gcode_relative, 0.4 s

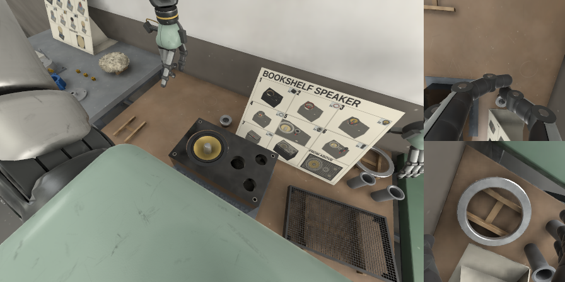R 669 -375 90, 0 0 -100, -83 -56 0, 126, tips 0 -91 135, 23 90 136, 0 90 136, -23 90 136. L 485 408 253, -1 0 -100, 100 1 -1, 28, tips 0 16 146, 23 13 137, 0 -29 147, -23 -103 128. Base. Camera 114 36 587, 45 27 -85, 52 -85 0

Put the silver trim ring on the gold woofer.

T1 G91 G1 X-0.3 Y-0.3 Z-10.0
T2 G91 G1 X0.0 Y0.0 Z0.0 A0.0 B0.0 C0.0 S27.0
